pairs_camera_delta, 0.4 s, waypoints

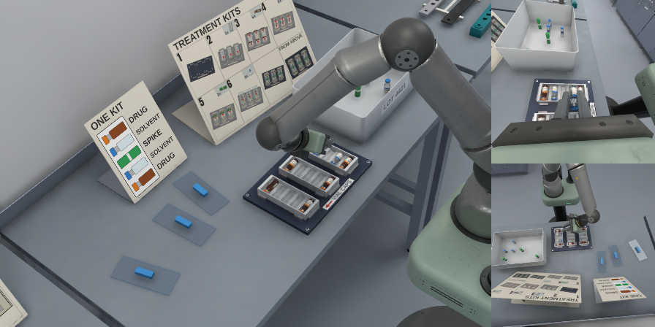R 191 -53 1688, 59 6 81, 77 27 -58, 15. Camera 1312, -6 -69 -72

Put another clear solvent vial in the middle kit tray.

position x=-21 y=+65 z=+10 rotation rx=+2.1 ry=+1.7 rz=-1.2 grip=-4
